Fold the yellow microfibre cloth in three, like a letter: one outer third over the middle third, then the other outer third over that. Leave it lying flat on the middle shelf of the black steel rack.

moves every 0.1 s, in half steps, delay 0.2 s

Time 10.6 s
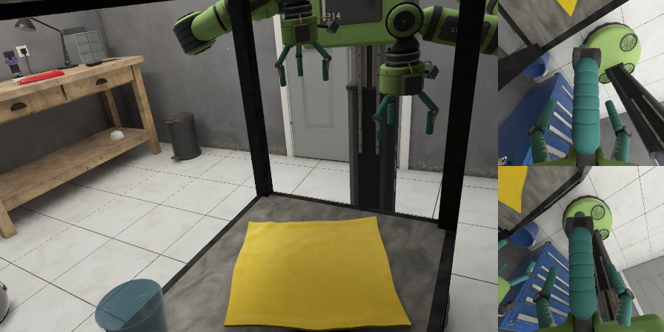C525 R527548470500600500415500552102e464514490 L572575433500600500415500552102e638534415

hold
L498500500
L488502501499502504500
L469506501499504513500e492520510
L447510502499506523500e489538521
L424512501499508531500e485556532
L407512499497508540500e482568543
L398512495494506545500e480578556
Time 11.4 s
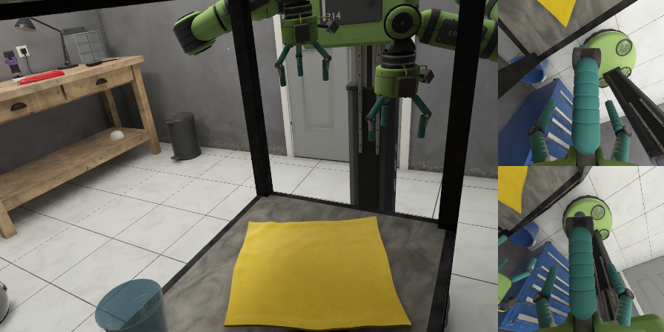C525 R527548470500600500415500552102e464514490 L567576433492600500416493554102e637537416

L396512488491502549500e483586574
L402512476489496548500e484588588
L417514462484490545500e488588604
L439518451481484540500e492582613
L465528440479478532500e496574622
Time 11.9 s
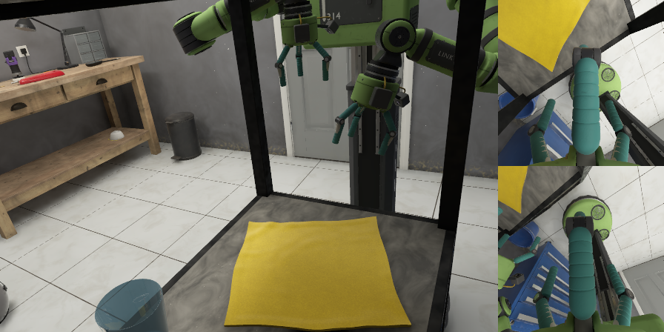C525 R527548470500600500415500552102e464514490 L545579430459591494424469556102e632556432

L491536436476476522500e500562623
L516544437478474511500e502548621
L534550445478474503500e503536610
L543548455481478498500e505526598
L544544467486482495500e504518577
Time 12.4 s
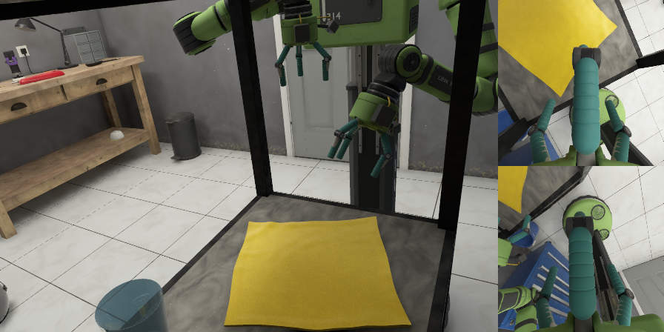C525 R527548470500600500415500552102e464514490 L543586417448582474420465549102e631568456

L536532477490488494500e501510555
L522518487495492495500
L509508494
hold
hold
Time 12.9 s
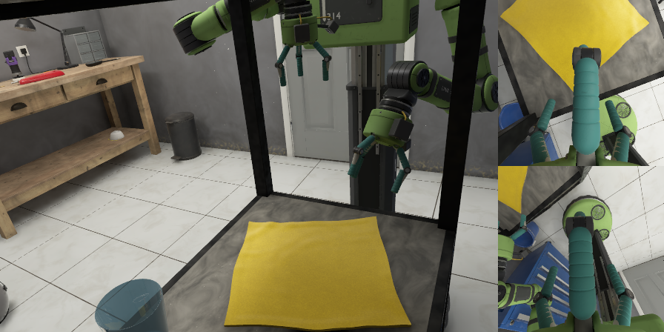C525 R527548470500600500415500552102e464514490 L549592413453581465415470544102e632571466

hold
R498526499500500500492e492496510 L500500500500500500497
R495554497500500500482e482490521 L500500500500500500496
R489588498e478490530 L500502500
R485604499500500500490e480510536 L500502500500500500497
R480610503 L500504500
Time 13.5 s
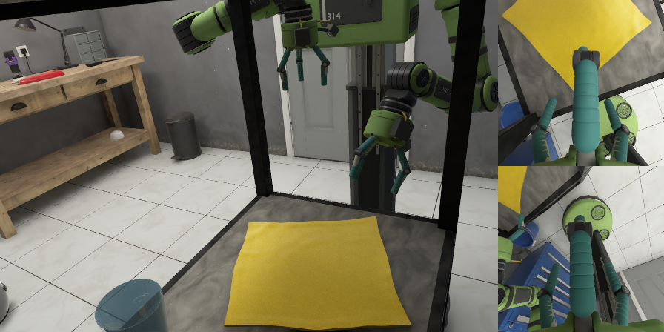C525 R527554470500600500415500552084e462513492 L549592413453581464415471544098e631571467

R477608507500500498492 L500504500500500500497
R472600513498500499500 L500506500
R464592521495502497496 L500508500500500500495
R450584530495504495500 L500508498
R432580543494504493495 L500508498500500500496
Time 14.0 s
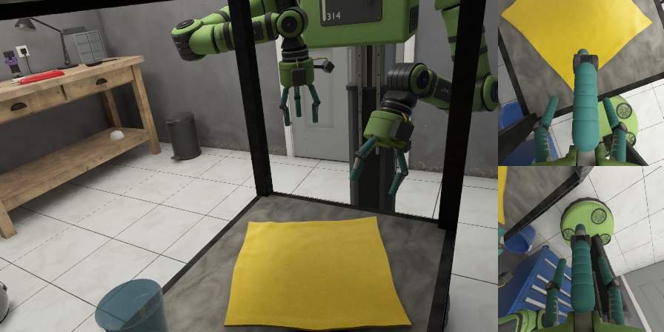C525 R523576471500600500415500552064e459521502 L549593413453581464415471544089e632570467

R418574552494506493500 L500508498
R407566559492506494497 L500508498500500500495
R409552559492506494500 L500510500
R410538552492506492500 L500510498500500500494
R407526534489508488500 L500510498
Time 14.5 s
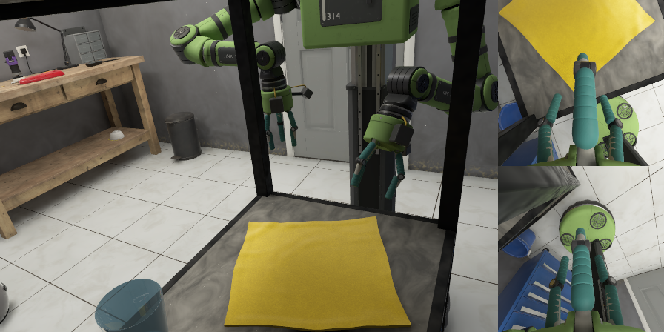C525 R507592480505600496417506555054e452521530 L549595412453581465415471544077e632570467

R396520514487510487500 L500510498498500500495
R386514488484512485500 L500510498
R377510467484512485500 L500512498500500500495
R380506446484512483500 L500512498
R389506432484512483500e495490487 L500512498500500500494
